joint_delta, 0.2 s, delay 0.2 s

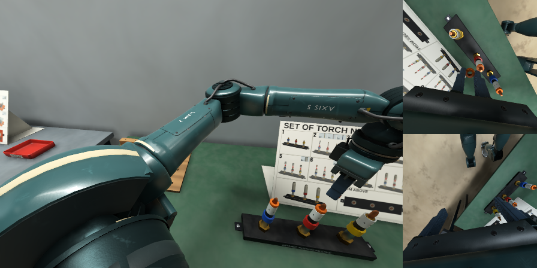R joints 114 48 -67 118 -53 115 -97, 300 -185 341, 0 0 -100, 0 100 0, 110. L joints 101 15 -88 85 -80 97 -30, 468 20 198, 0 1 -100, -98 18 0, 20. Torso joints 378. Base. Head 50 32. Camera 87 69 487, 55 65 -53, 77 -64 0

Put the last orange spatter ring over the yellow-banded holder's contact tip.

L502333494259484502425489 B500500500
